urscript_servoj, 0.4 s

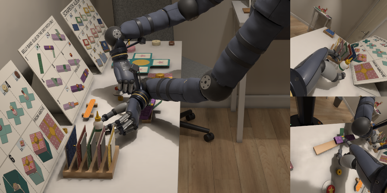R joints 51 22 -62 60 83 -81 -94, 533 -129 22, 7 -12 -99, -51 85 -14, 1, tips 33 78 95, 28 148 92, 5 40 64, -10 37 59, -22 38 54. L joints 30 -1 -57 54 136 106 10, 578 172 57, 85 42 -31, 45 -89 0, 49, tips 15 -15 125, 23 -78 125, 6 -79 126, -10 -40 66, -22 -39 59. Torso joints 763. Camera 341 1471 740, 8 -91 -41, -100 -7 -3
servoj([0.8857, 0.3850, -1.0856, 1.0403, 1.4543, -1.4182, -1.6419]) # right
rq_move(253) # right
set_thumb([0.033, 0.078, 0.095]) # right
set_index([0.028, 0.148, 0.092]) # right
set_middle([0.005, 0.040, 0.064]) # right
set_ring([-0.010, 0.037, 0.059]) # right
set_little([-0.022, 0.038, 0.054]) # right
servoj([0.5279, -0.0228, -1.0004, 0.9508, 2.3669, 1.8482, 0.1735]) # left
rq_move(125) # left
set_thumb([0.015, -0.015, 0.125]) # left
set_index([0.023, -0.078, 0.125]) # left
set_middle([0.006, -0.079, 0.126]) # left
set_ring([-0.010, -0.040, 0.066]) # left
set_little([-0.022, -0.039, 0.059]) # left
set_torso([0.763])

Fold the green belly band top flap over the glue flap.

set_middle([0.005, 0.041, 0.064]) # right
servoj([0.4365, 0.0065, -0.9981, 1.1486, 2.2700, 1.9283, 0.0913]) # left
set_thumb([0.015, -0.014, 0.125]) # left
set_little([-0.021, -0.039, 0.059]) # left
